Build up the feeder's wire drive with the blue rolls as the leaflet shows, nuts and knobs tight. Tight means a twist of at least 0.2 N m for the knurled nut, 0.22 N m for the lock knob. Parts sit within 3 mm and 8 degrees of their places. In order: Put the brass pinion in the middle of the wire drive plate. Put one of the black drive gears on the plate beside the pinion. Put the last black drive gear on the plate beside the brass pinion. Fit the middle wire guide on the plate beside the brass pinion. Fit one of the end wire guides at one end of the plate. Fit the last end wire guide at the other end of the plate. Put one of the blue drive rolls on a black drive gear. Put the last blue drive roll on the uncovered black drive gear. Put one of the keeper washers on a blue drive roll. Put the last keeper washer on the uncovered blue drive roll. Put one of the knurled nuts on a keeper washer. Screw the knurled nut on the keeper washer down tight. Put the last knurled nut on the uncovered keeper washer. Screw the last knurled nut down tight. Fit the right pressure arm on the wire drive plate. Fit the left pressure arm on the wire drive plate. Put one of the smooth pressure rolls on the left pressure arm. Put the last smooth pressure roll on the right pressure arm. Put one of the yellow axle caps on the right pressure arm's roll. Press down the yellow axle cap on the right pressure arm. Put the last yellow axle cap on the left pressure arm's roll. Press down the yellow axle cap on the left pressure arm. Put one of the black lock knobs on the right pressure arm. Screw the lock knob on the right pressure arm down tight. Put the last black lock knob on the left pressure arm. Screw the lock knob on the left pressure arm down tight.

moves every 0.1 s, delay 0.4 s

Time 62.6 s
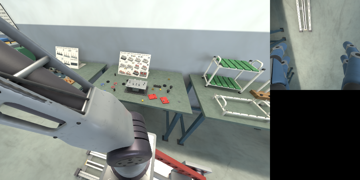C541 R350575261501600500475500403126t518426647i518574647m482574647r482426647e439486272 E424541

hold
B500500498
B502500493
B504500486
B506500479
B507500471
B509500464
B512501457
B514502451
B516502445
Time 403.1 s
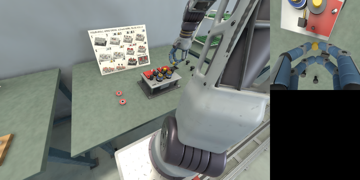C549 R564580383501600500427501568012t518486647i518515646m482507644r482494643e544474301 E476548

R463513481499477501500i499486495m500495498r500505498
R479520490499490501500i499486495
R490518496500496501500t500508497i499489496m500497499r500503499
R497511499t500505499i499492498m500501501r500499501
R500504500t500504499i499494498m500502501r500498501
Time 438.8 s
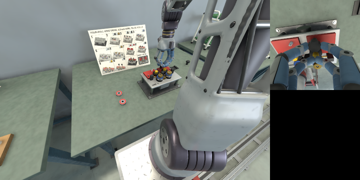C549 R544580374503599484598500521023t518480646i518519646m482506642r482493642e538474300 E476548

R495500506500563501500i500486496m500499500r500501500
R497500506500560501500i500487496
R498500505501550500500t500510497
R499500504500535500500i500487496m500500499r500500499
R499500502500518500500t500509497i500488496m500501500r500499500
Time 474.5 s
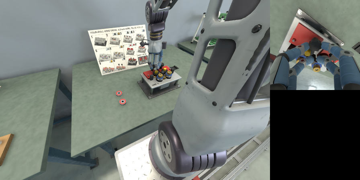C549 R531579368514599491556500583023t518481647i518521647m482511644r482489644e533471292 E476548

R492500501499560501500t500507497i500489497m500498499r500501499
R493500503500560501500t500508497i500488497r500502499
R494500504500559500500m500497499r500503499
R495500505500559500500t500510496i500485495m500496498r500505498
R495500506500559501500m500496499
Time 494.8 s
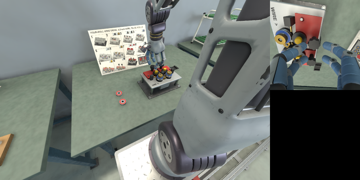C549 R531578373514599509444500583036t518474647i518526647m482525646r482475646e533470285 E476548

R493500499500446500500
R494502497500445500500
R495503496500446499500
R496505496501453500500
R497506497500463500500
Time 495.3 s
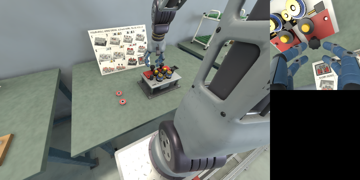C549 R527578375501599516400500501036t518474647i518526647m482525646r482475646e535469282 E476548

R498505498500479500500
hold
R500500499500499500500
hold
hold
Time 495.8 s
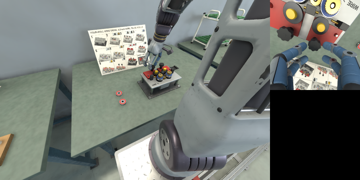C549 R524580373487599510439500420036t518474647i518526647m482525646r482475646e535470285 E476548

Rt500505499i500496499m500497500r500503500
Rt500506499i500494499m500496500r500504500
Rt500506500i500495500r500504500
Rt500499500i500496500m500496500r500504500
R500500500500501500500t500499500i500496500m500496500r500504500
R500500500500503500500t500502499i500499500m500499500r500501500
R500500501500509500500t500515495i500483494m500485494r500516494
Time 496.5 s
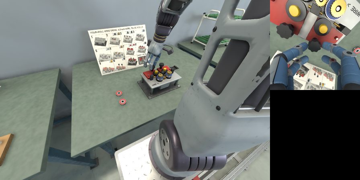C549 R524580373486599509445500416031t518477647i518524646m482524646r482476646e535470286 E476548

R501500502500518500500t500522492i500473488m500476489r500525489
R503500503500531500500t500516494i500480491m500484493r500516493
R504500504500543500500i500479492m500494498r500506498
R505500503500550500500t500513495i500482493m500498499r500502499
R506500503500553501500t500512496i500483494m500499500r500501500
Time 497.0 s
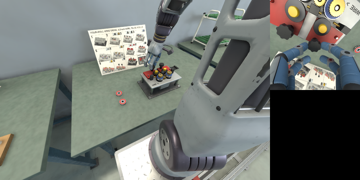C549 R524580373486599510443500418026t518478647i518520647m482519646r482481646e535470285 E476548

R506500501500554501500t500511496i500485494m500500501r500499500
R506500500500554500500t500510497i500486495m500501501r500499501
R506500499500554500500t500512496i500484494m500499500r500501500
R506500498500555500500m500498499r500502499
R506500497500556501500t501512496i500485495m500499499r500501499
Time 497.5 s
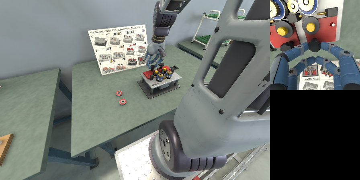C549 R526580374496599516403500478023t518480646i518519646m482507641r482494641e535470284 E476548

R505500496500558501500
R504500494500560500500i500484494m500498499r500502499
R503500493500562500500t500513495
R502500493500564500500i500482493m500497499r500504499
R500500492500565501500r500503499
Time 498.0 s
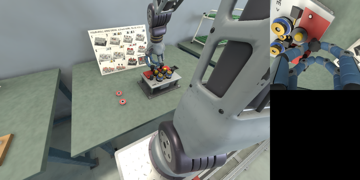C549 R530580374511599512424500566023t518480647i518519646m482507642r482493642e534470286 E476548

R498500493500565501500
R496500493500564500500i500483493
R495500494500564500500
R494500495500564500500
R494500496500565501500
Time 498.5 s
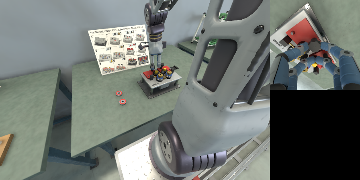C549 R532580370516599496521501598023t518480646i518519646m482507642r482494642e533471291 E476548

R493500499500565501500t500511496i500485495m500499500r500499500
R492500500500564500500t500510497i500487496m500502501r500498501
R492500502500564500500t500511496i500486495m500499500r500500499
R493500503500564500500t501513496i500483494m500498499r500503499
R495500505500565501500t501513495i499482493m500497498r500504498
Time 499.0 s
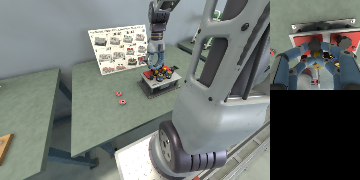C549 R529580367506599484594500535023t518480646i518519646m482507642r482494642e534472295 E476548

R495500506500564500500t500511496i499485494m500499499r500501500
R497500505500555500500t500512496r500501500
R498500504500542500500i499484494m500498500
R500500503500525500500i499484494m500498499r500502499
R500500501t500511496i499486495m500499500r500501500
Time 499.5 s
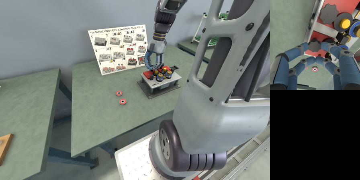C549 R524581368487599489565500424023t518480647i518519646m482507642r482493642e535472293 E476548

Rt500507498i499492498m500505502r500495502
Rt501506498i499494498m500507502r500493502
Rt501507497i499492497m500505501r500495501
Rt500505498i499495498m500501500r500499500
Rt500501500i500499500m500497499r500503499
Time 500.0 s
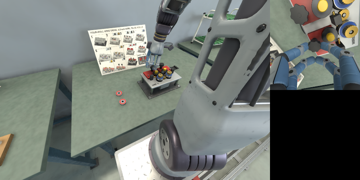C549 R523581370483599498508500400023t518480647i518519646m482507642r482493642e536471289 E476548

Rt499500500i500500501
Rt500499500i500501500
R500500500500498500500m500500499r500500499
R500498499500493500500t500499500i500501500m500501500r500499500
R501496498500484500500t500496500i500504500m500504501r500496501
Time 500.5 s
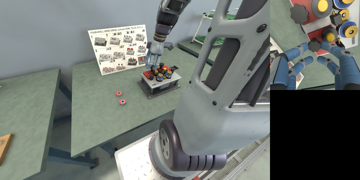C549 R523581370484599499508500400024t518479647i518520646m482512643r482488643e536471289 E476548

R501495496500471500500t500495500i500506500m500511503r500489503
R502496496500458500500t500497500i500504500m500512503r500487503
R503497495500446500500m500511503r500489503
R506498495500440500500t500501500
R507499496500437499500m500504501r500496501
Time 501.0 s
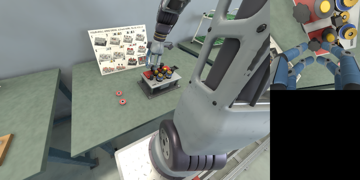C549 R523580369484599497519500402030t518476647i518522647m482511643r482489643e536471289 E476548

R507500497500436499500
R507500499500435499500
R508500500500436500500
R507500502500436500500
R507500504500436499500
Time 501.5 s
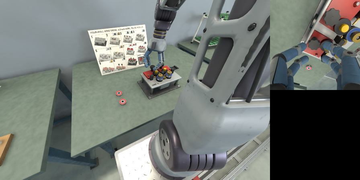C549 R526578367492599485589500454036t518474647i518526646m482525646r482476646e535472293 E476548

R505500506500435499500
R504500507500436499500
R503499507500436499500
R501499507500436499500
R499500508500436500500
